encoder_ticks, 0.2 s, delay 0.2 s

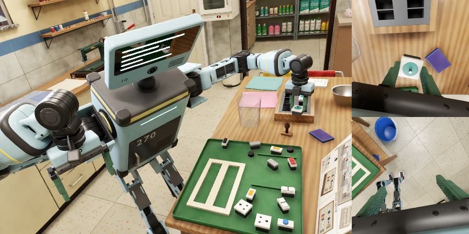R joints 162 68 -95 112 -61 115 -130, 380 -359 337, 0 0 -100, 0 -100 0, 110. L joints 124 92 -88 95 90 -95 -76, 396 601 128, 1 0 -100, 98 20 1, 44. Torso joints 372. Base. Camera 947 -443 757, -73 49 -48, 62 77 -16
3893,2824,963,3323,1356,3356,566,110,3453,3097,1046,3128,3077,962,1183,44,372,0,0,2048

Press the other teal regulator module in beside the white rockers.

3899,2820,967,3317,1360,3363,567,110,3462,3126,1055,2953,3051,949,1068,34,367,0,0,2048
